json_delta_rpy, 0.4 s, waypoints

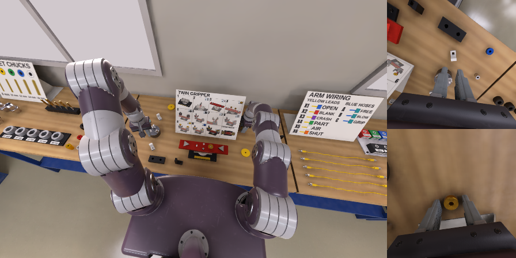R 603 -258 20, 0 0 -100, -100 -1 0, 46. L 371 329 182, 0 0 -100, -36 93 0, 19. Base. Head 8 57. Camera 13 10 857, 53 8 -84, 14 -99 0

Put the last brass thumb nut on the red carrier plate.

{"right": {"position": {"x": 0.7, "y": -1.1, "z": -5.5}, "rotation": {"roll": 0.0, "pitch": -0.2, "yaw": 0.0}}, "left": {"position": {"x": 0.1, "y": 0.3, "z": -0.1}}, "base": {"forward": 0.0, "left": -0.1, "turn_left": 0.0}}
